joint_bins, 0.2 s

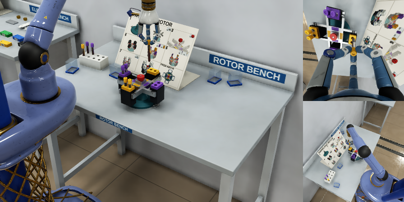R joints -9 37 -53 84 30 74 -27, 514 -215 253, 1 1 -100, 94 -34 0, 11, tips 0 -13 146, 12 7 146, -12 7 146. Torso joints 593. Base. Camera -783 -1144 943, 69 49 -53, 57 -82 -1

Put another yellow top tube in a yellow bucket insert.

140 138 126 123 137 129 116 0 128 128 128 128 128 128 128 128 128 128 128 128 128
